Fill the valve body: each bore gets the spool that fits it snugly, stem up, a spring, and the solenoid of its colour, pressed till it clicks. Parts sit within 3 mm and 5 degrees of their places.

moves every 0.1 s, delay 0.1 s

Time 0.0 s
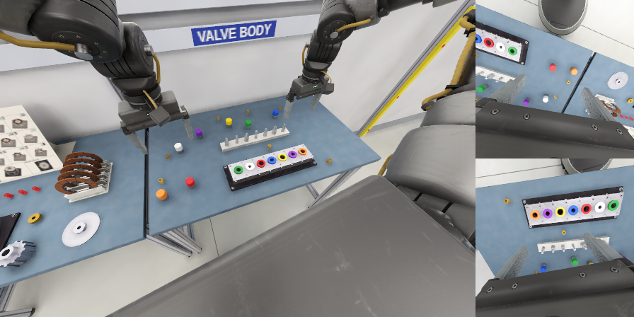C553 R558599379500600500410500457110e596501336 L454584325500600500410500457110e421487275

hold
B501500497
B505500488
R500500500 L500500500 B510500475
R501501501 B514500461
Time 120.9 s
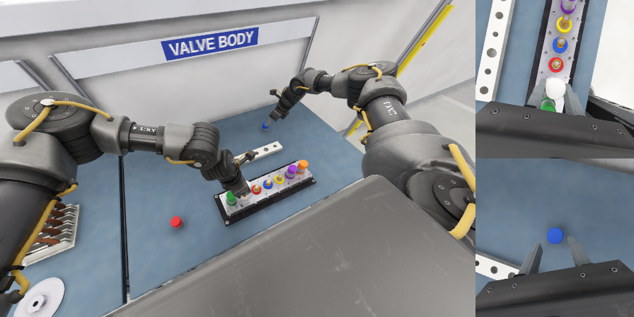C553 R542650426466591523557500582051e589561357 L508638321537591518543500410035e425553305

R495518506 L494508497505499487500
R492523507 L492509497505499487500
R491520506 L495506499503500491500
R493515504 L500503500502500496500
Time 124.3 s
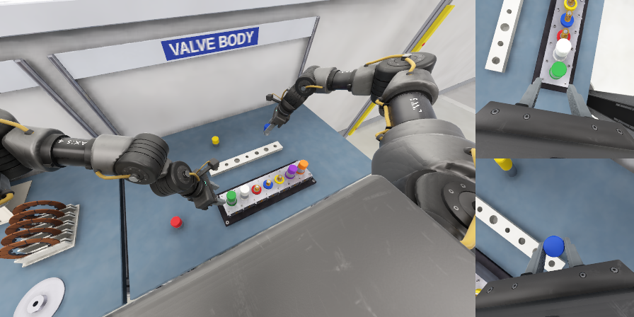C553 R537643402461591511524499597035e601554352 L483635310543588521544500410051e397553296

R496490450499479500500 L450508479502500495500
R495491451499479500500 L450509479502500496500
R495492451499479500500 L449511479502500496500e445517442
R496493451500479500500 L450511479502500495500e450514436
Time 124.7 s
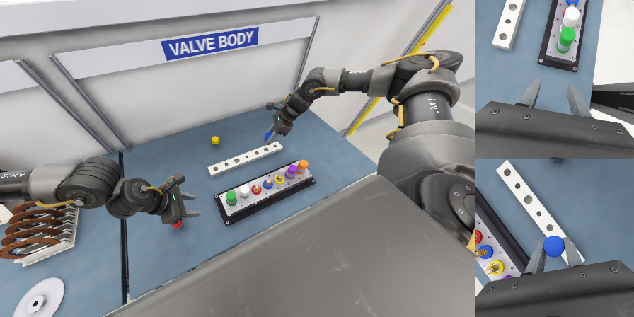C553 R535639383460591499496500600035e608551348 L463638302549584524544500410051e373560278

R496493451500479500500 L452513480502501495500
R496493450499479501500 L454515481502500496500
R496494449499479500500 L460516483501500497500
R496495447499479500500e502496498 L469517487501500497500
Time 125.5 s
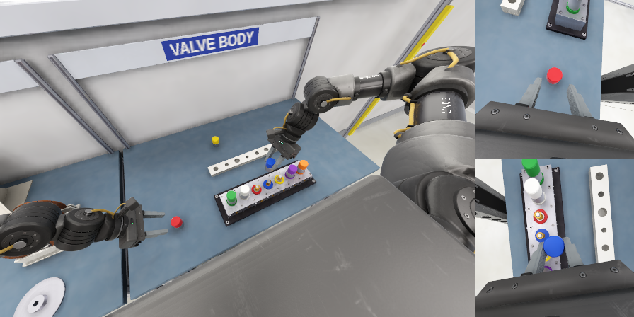C553 R532635342467592478443499582035e612549345 L437649291556579527543500410051e351570240

R498508473499491500500e494504505 L501500500
R499507486
R499504496
hold
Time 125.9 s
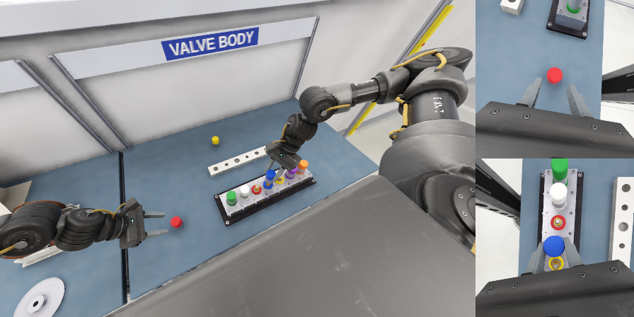C553 R532638332469591473435500576035e610550347 L438649291555579526543500410051e351570240

hold
hold
R503504502496500506500 L506509503
R506508504491500511500 L512518507
R507509505491500511500 L516523508
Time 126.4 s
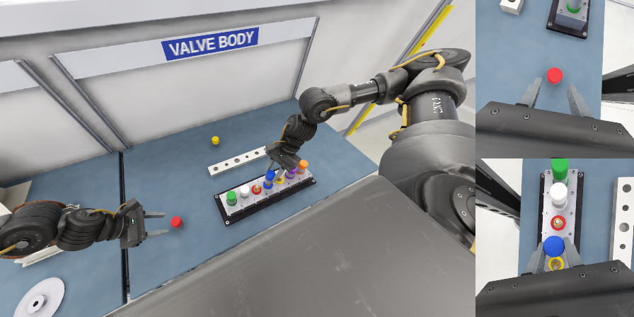C553 R532639332467590472435500576035e611551347 L438650291555579527544500410051e352571241

R504506504494500507500 L516521508
R499503500498500503500 L512516505
R496501496 L506511503501500500460
R496503496504500496500 L502505501501500500460
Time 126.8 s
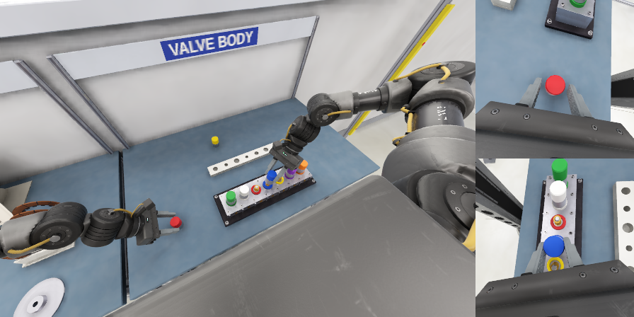C553 R533642333458583464435500576035e615555343 L444659294555579526543500410051e356579247

R497507497507500492500 L501502500500500500460
R499511499508500490500 L501500500500500500460
R499513499507500492500 L500500500
R499512499504500495500
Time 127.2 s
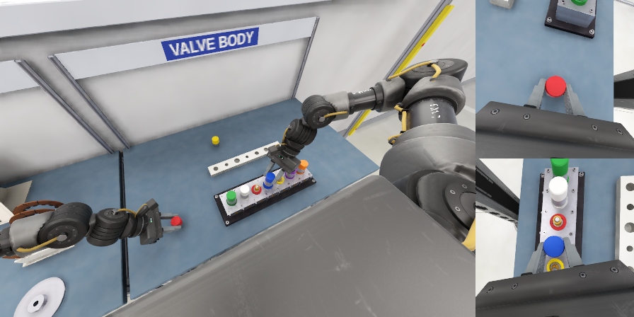C553 R532644332465589470435500576035e611554346 L445660295555579527543500410035e356580247

R500510499
hold
hold
R500502499
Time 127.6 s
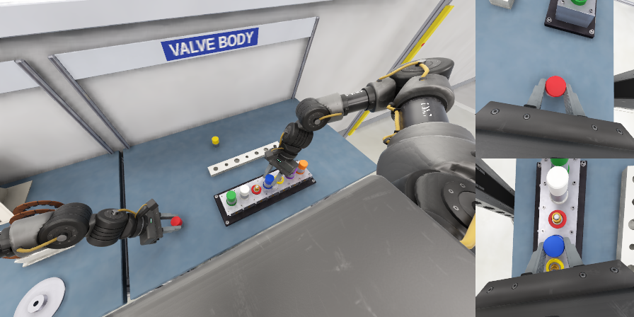C553 R532647333469591474435500576035e608555349 L445660295555579527543500410035e356580248

R500499499
R500498499
hold
hold
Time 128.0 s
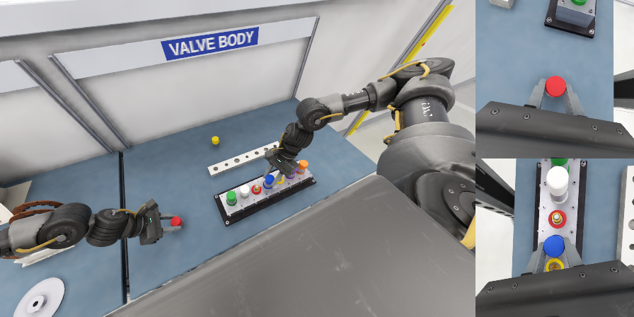C553 R532647332469591474435500576035e608555348 L445660294555579527543500410035e356580247

R500498499500500500516
hold
hold
hold
R500498501 L500498500
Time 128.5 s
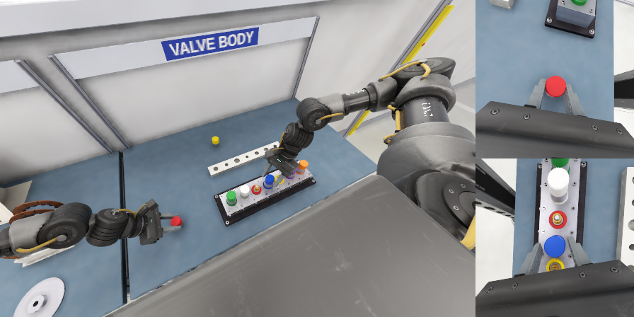C553 R532646332469591474435500576051e609555348 L445660295555579527543500410035e356580247

R500485501 L500487500e498488503
R498471503500501500500 L502474501
R488470513501505499500e493481503 L513465505
R477478525501510498500e481483511 L526461510
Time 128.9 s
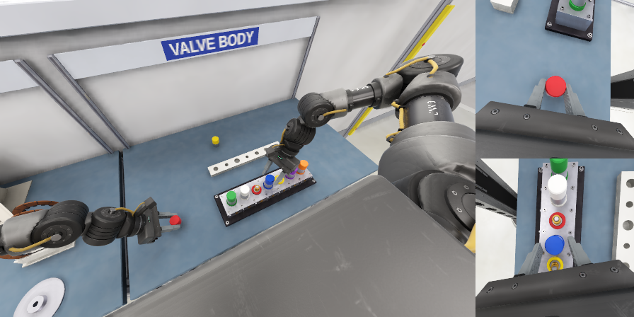C553 R532641332469591474435500576051e610552347 L445655295555579527543500410035e356576248

R467489536501515498500e470489516 L537462516
R463497543501517498500e467494518 L543465520
R462502543501518498500e465498518 L547469520
R462503542501519498500e465499517 L550470520
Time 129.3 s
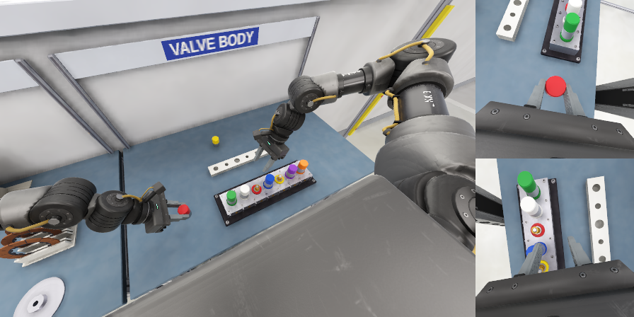C553 R520635345467593481450500586051e600547352 L458641300555579527543500410035e362567263

R464504539502520498500e464501514 L550472519
R466505538502520498500e464503512 L550475520
R466506538501519498500e463503511 L551477521
R466507539501519498500 L553479522
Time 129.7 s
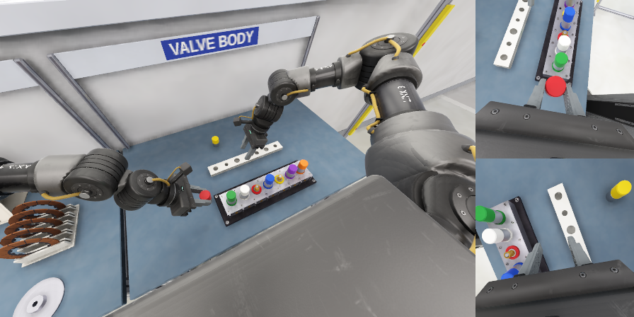C553 R506636361466594491474500597051e585546358 L477629309555579527543500410035e379557283

R466509538501519498500 L553483521
R466509538501520497500 L554487521
R465510540501520497500 L554493522
R464512540501519497500 L554501522e555501521
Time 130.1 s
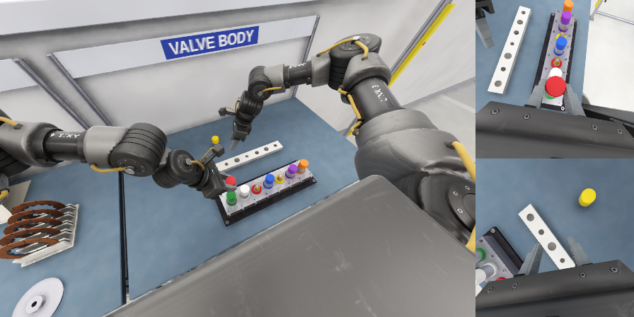C553 R492639376468595500500501600051e569548362 L498622317555579526543500410035e400551297

R464514540500518498500 L548516520e549511516
R466515538500516498500 L539528516e539522511
R473517531501513499500 L524534510
R480516522501509499500 L511532505
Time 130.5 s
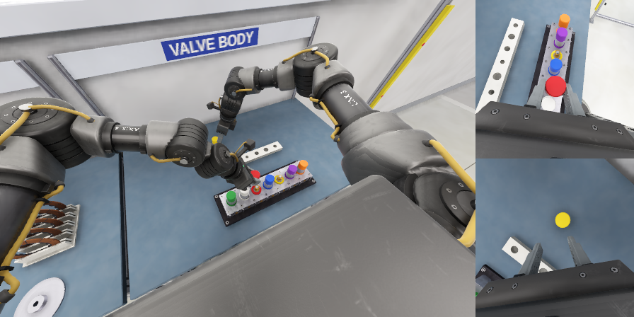C553 R477645392472596506525501597051e548554362 L518628326555579526543500410035e419556304

R490513511501505499500 L502522501
R497508504 L500512499
hold
R501501500
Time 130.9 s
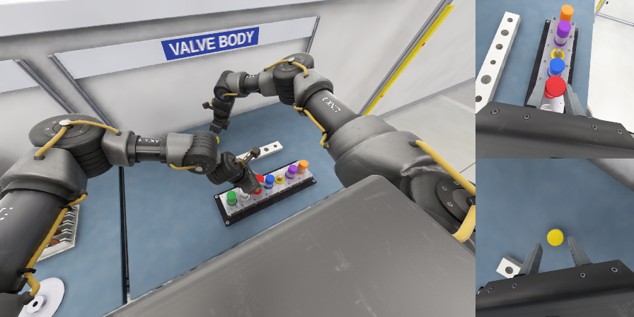C553 R472650398474596509533500594051e539558360 L521637327556579527543500410035e423563304

hold
hold
hold
hold
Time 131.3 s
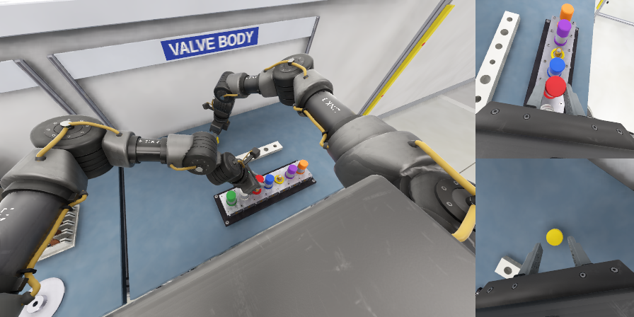C553 R472650398474596509533500594051e538559361 L521638327555579527543500410035e423564304

L500498499499500501500
L499496499499500502500
L499498500499500503500
L499501499499500502500
